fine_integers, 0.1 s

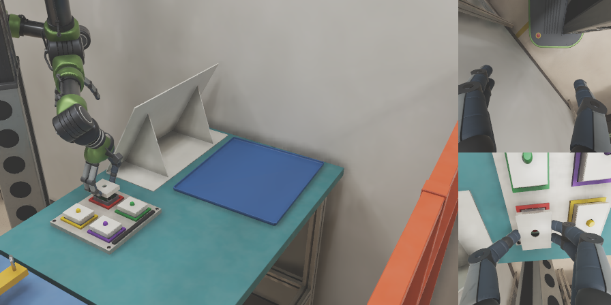R 125 -361 926, -1 0 -100, -78 -62 1, 45, tips 0 -30 145, 12 32 146, -12 32 147. L 99 220 945, 12 -1 -99, -99 9 -12, 126, tips 0 75 145, 12 -74 147, -12 -74 147. Base. Camera 74 -1545 1695, 29 81 -50, 94 -33 1
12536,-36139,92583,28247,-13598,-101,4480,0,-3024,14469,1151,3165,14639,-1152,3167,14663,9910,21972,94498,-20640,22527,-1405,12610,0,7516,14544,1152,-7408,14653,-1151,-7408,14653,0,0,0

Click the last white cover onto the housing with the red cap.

12618,-36001,91622,28109,-13596,-78,2979,0,-655,13767,1151,1085,14054,-1151,991,14071,9894,21975,94498,-20640,22528,-1392,12610,0,7519,14543,1151,-7410,14652,-1152,-7410,14652,5,-13,2
